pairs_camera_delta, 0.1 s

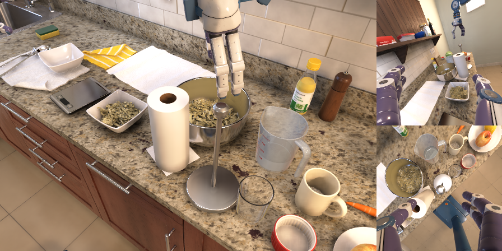R 55 -98 477, 13 65 75, 19 73 -66, 89, tips 0 -54 146, 12 53 147, -12 52 147. L -457 -317 750, 97 19 -12, -22 90 -37, 126, tips 0 75 145, 12 -74 147, -12 -74 147. Camera 633, -1 -72 -69

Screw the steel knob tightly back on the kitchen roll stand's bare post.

R: position x=+0 y=-3 z=-2 rotation rx=+0.8 ry=+0.6 rz=-0.7 grip=+1 thumb thumb_x=+0 thumb_y=+0 thumb_z=+0 index index_x=+0 index_y=+0 index_z=+0 middle middle_x=+0 middle_y=+0 middle_z=+0 | L: position x=+1 y=+0 z=+2 rotation rx=-0.1 ry=-0.2 rz=+0.0
